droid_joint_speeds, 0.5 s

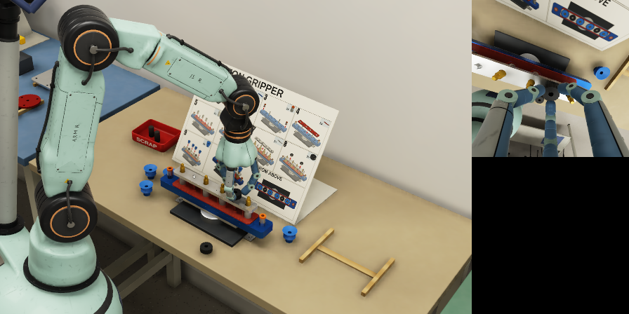R joints 16 -2 119 4 54 66, 335 -96 974, -1 1 -100, 10 -99 -1, 25, tips 0 -18 146, 19 12 149, -18 11 147. Torso joints 191. Base. Camera -428 -1112 1966, 49 65 -58, 81 -59 2

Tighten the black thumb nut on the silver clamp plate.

[0.01, 0.00, 0.00, 0.01, 0.00, 2.24, 0.93, 0.000, 0.002, 0.002, -0.003, -0.004, -0.003, 0.005, -0.004, -0.002, 0.000, 0.000, 0.000, 0.000]
